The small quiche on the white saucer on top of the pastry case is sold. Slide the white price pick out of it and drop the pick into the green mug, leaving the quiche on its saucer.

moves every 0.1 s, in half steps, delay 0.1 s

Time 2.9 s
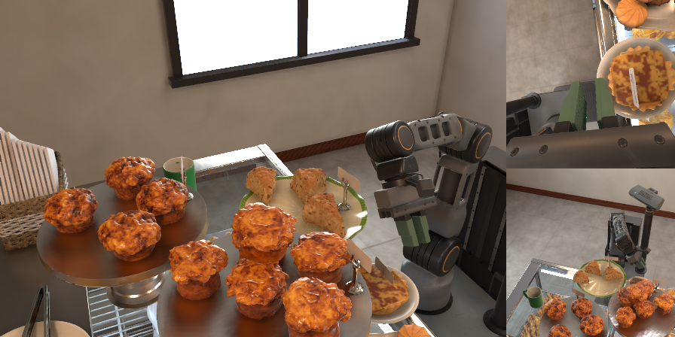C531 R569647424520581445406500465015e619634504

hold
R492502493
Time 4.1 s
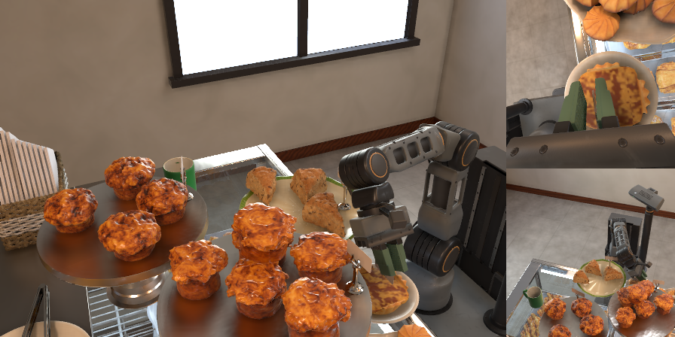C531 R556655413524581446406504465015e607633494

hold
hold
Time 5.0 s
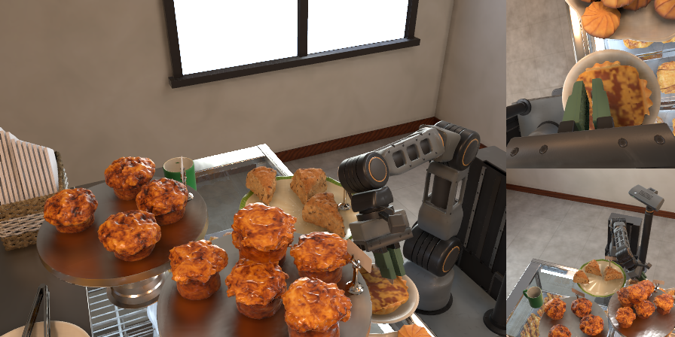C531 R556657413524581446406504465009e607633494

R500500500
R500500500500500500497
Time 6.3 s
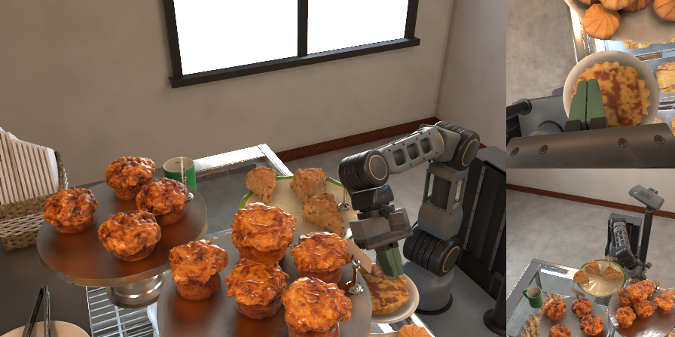C531 R556655413524581446406504465000e607633493

R500484500
R500482500
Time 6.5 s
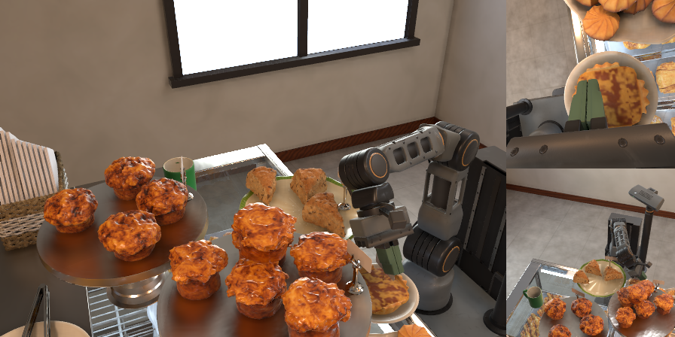C531 R556653413524581446406504465000e607633493

R500482500
R498482499
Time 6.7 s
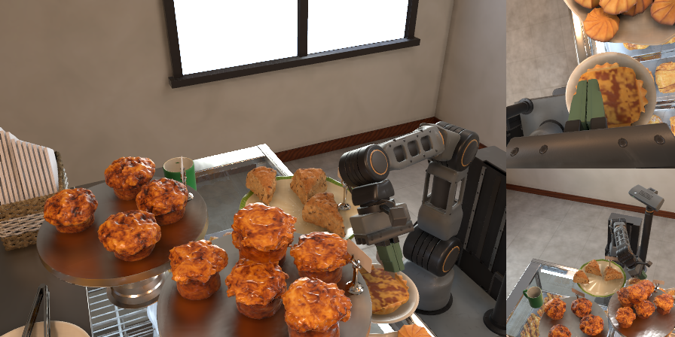C531 R556652413524581446406504465000e606633493

R498488499
hold
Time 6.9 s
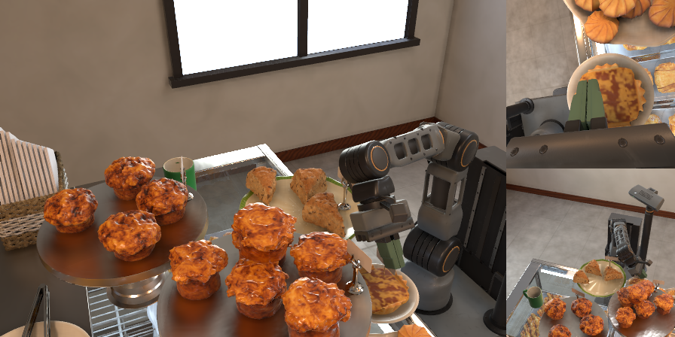C531 R556650413524581446406504465000e606633492

hold
hold
R493482502499504504500
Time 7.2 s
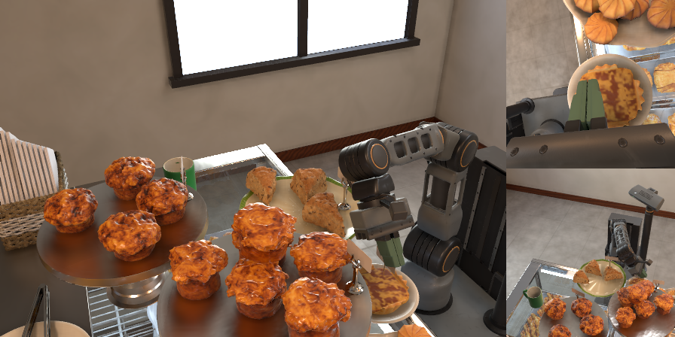C531 R556650413524581446406504465000e606633492

R485462505495512509500
R473438510490522511500
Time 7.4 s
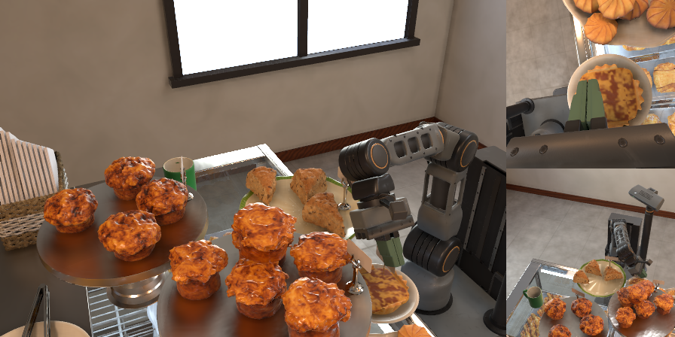C531 R555647413521581445406502467000e606633493

R460420516486530514500
R447410523484536515500
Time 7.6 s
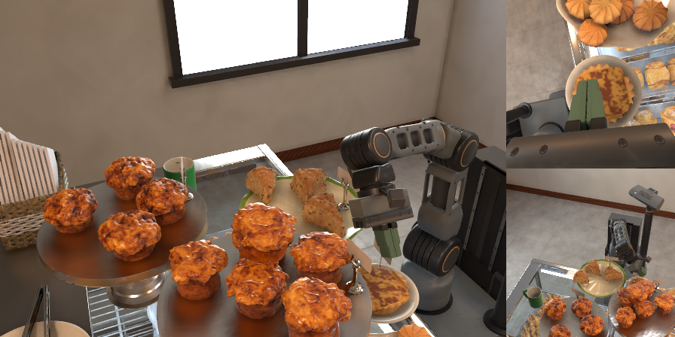C531 R552640414513579440403497476000e606633493

R437408533481540517500
R429416545484542515500
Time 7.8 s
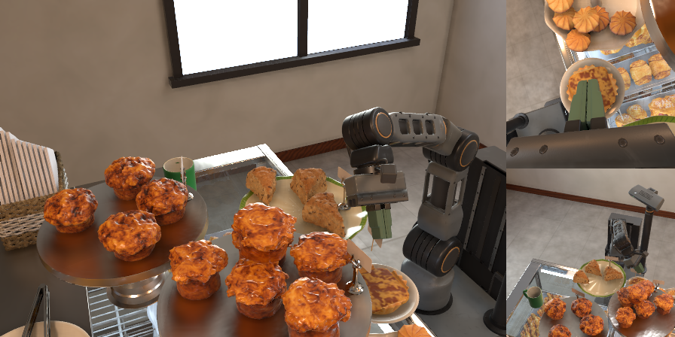C531 R546631417500576435401490489000e606633493

R423428555486544514500
R418442564491544514500
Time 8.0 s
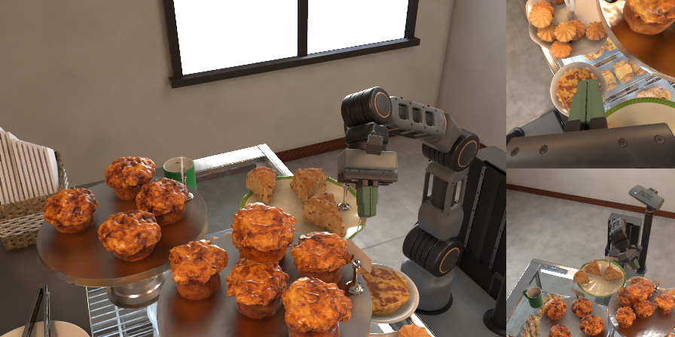C531 R538622422485571432401485505000e605633493

R417454572493542513500
R415466578498540512500
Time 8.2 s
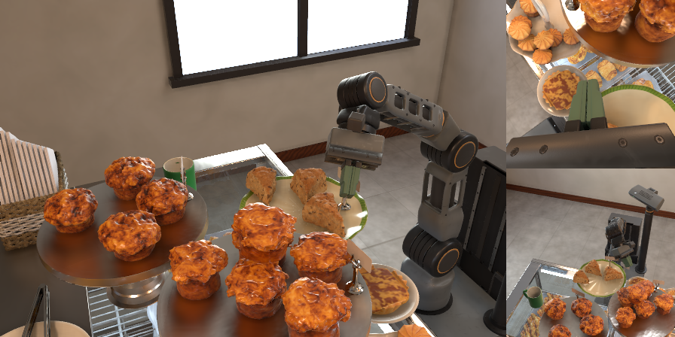C531 R530616429471568433404481521000e604633492

R415474584500542511500
R415482589501542509500
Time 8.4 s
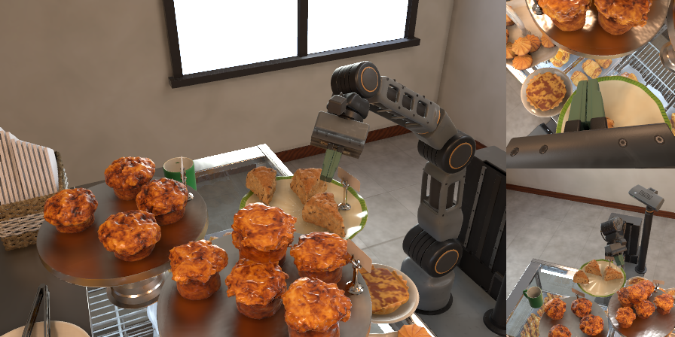C531 R521613437459566437409477535000e602633492

R417488589501540509500
R416494591502540507500
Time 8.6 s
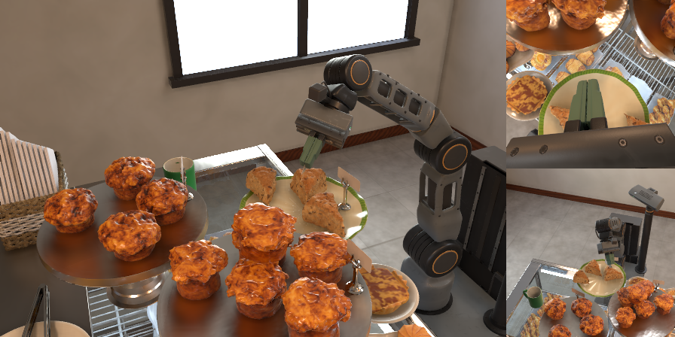C531 R513611446449565444416475547000e599634492

R418500594500540506500
R419506594498540506500
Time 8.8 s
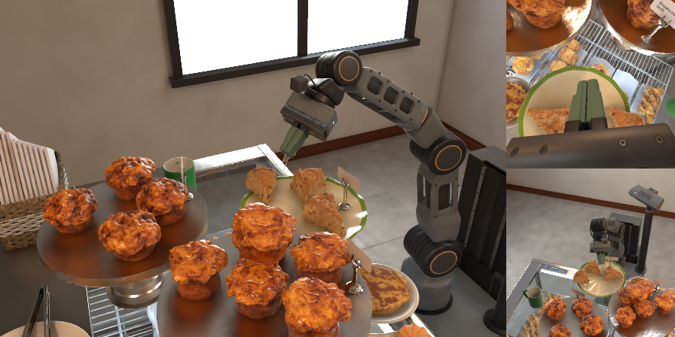C531 R504610456440564452424473559000e596634492

R422510593498538506500
R422514593497536503500
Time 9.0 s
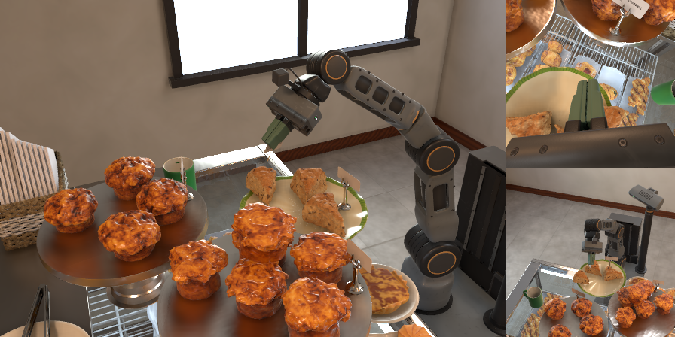C531 R496610466432562460433472569000e593634493

R422518593492534504500
R422524593490534503500
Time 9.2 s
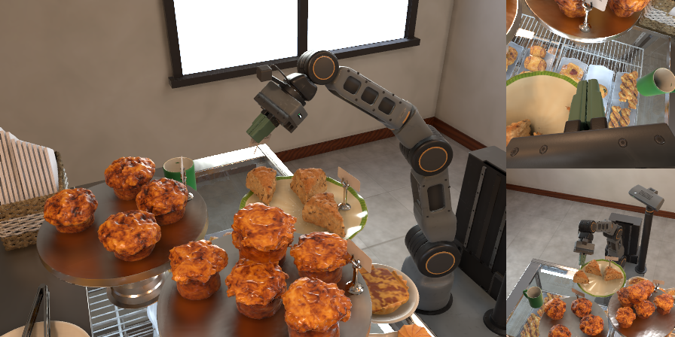C531 R488612475427561468443472577000e589635494

R426530593489534502500
R428534589486534503500
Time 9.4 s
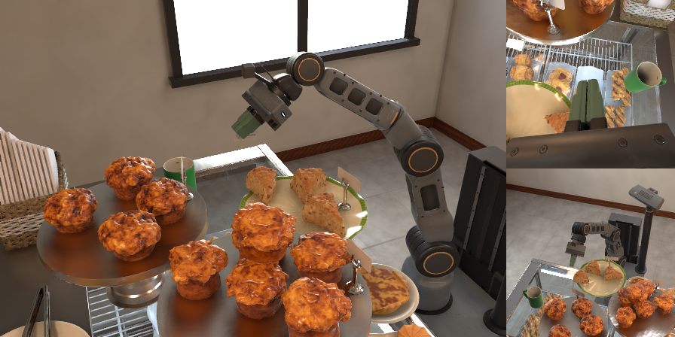C531 R480614485423559475453475585000e585636495

R428540587482532502500
R431544586480532501500
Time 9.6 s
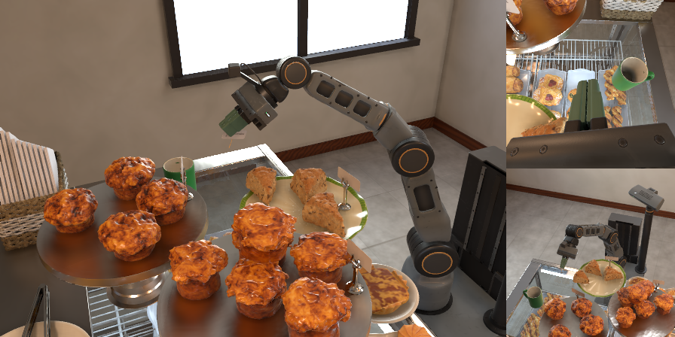C531 R473618494420556481464480591000e581638497

R433548586478530503500
R440546578479528505500
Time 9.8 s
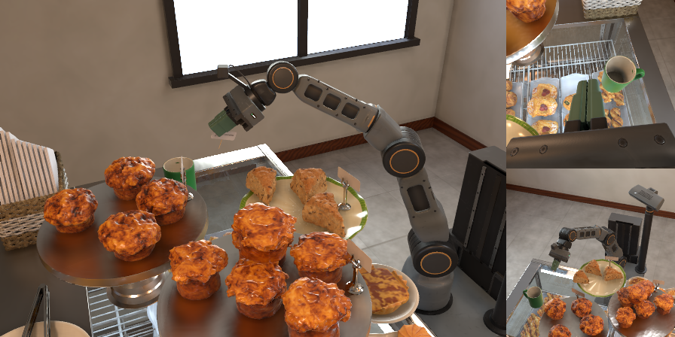C531 R466622503418555486474487596000e577639499

R447540570481526506500
R460532554485520505500
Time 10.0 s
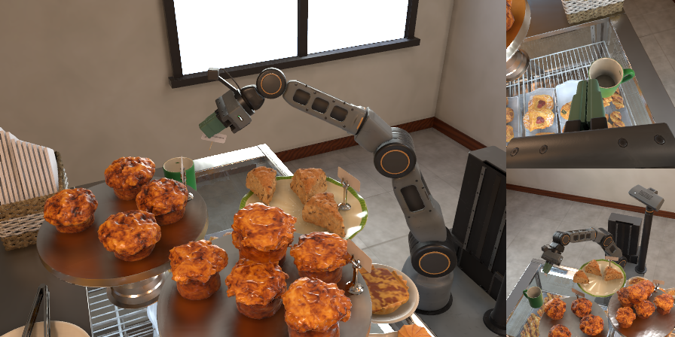C531 R460627511416552489484494598000e574641501

R472522537490512503500
R488510517495506502500
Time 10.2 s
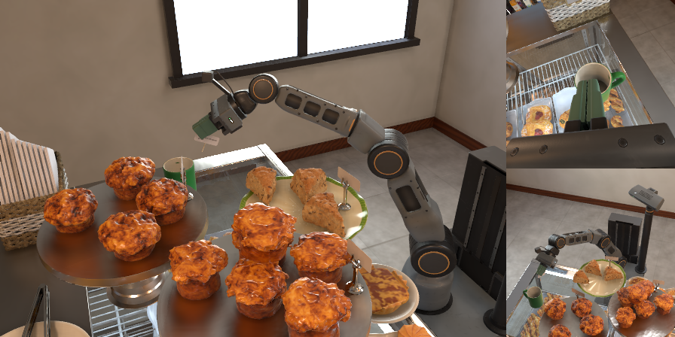C531 R455630516414551492490499600000e572642503

hold
hold
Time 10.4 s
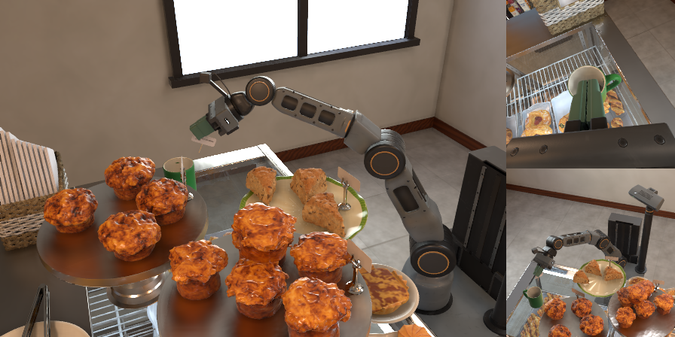C531 R454631518414550493492500600000e572642503

hold
R489502496501500504500
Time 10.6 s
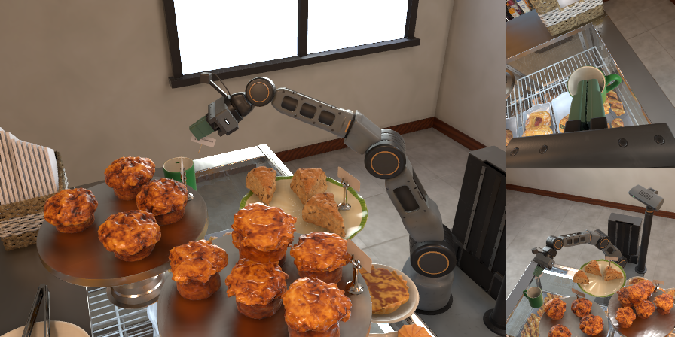C531 R455631517414550493492500600000e572642503

R474504489500500511500
R462508482498500516500
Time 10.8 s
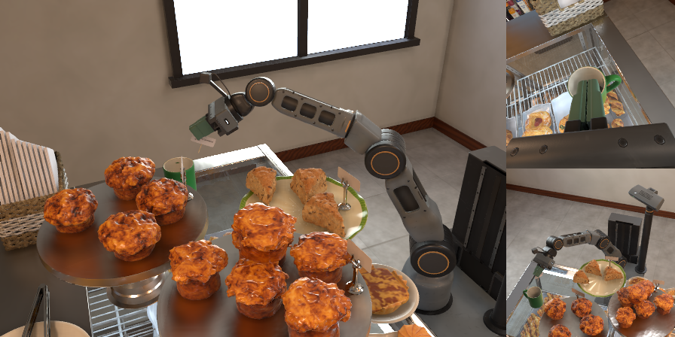C531 R453631517413548493492500600000e571642503

R457508478499500521500
R454514481498500523500
